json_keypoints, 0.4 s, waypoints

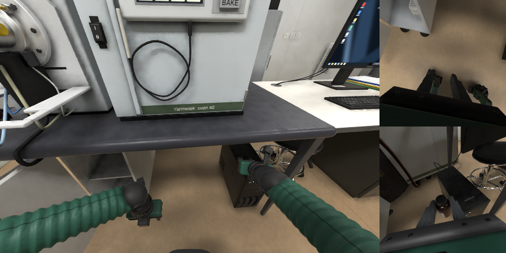R 518 -259 170, 80 -13 -59, -16 -99 0, 35. L 340 156 28, 16 1 -99, 8 -100 0, 42. Base. Head 0 34. Camera 120 0 638, 82 0 -57, 0 -100 0
{"right": {"points": [422.3, -242.9, 240.0, 522.6, -231.6, 169.6, 513.7, -285.7, 169.5]}, "left": {"points": [320.7, 154.5, 146.5, 343.0, 125.2, 28.2, 337.8, 186.7, 28.1]}, "base": [0.0, 0.0, 0.000], "head": [-0.001, 0.600]}

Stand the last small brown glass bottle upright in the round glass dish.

{"right": {"points": [422.2, -243.1, 240.4, 522.1, -234.6, 170.0, 514.0, -283.0, 169.9]}, "left": {"points": [330.6, 202.4, 160.5, 373.8, 181.7, 47.3, 367.9, 234.4, 47.9]}}
